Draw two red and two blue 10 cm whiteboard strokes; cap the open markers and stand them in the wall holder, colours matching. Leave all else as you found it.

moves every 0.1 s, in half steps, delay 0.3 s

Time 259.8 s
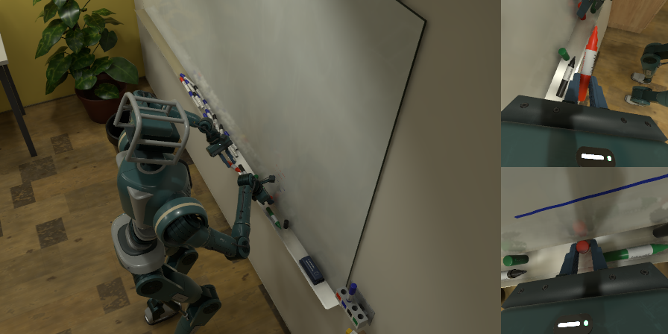C546 R531928619550583527544503410023e495900532 L489914657553575460422525443018e388852691

R472468489525526535500e487512495
R471472491530530539500
R471472491531530542500
R471472493531528542500
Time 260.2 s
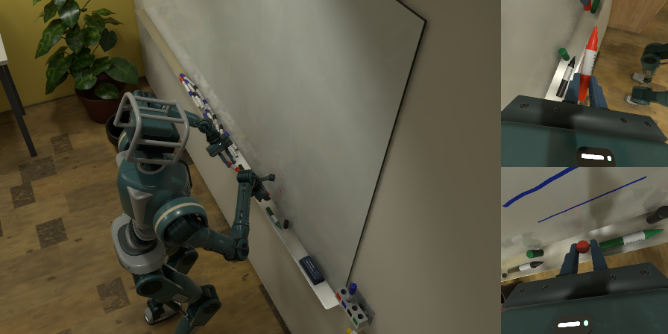C546 R526920616539586532530521407023e494902531 L489914657553575460422525443018e388852691

R471472493531530542500 L501500498
R473472492531530542500 L505500487
R473472492531530542500 L513500473
R473470492531530542500 L524500449
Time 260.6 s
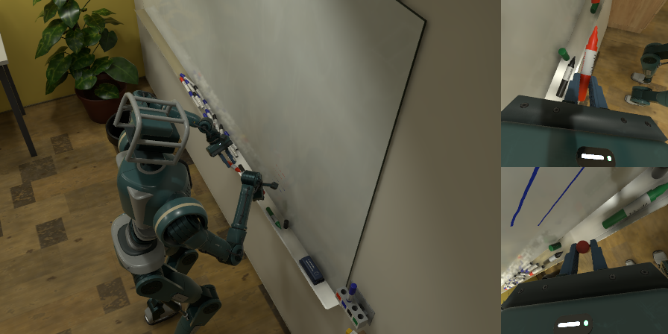C546 R520914615521586546500547412023e487906531 L489914657553575460422525443018e388852691

R473468492530528539500 L532500433
R477470493529526537500 L533500431498498499500
R481474495526524533500 L529498440e545512500
R486482497519518524500e474508496 L519498462e532506500
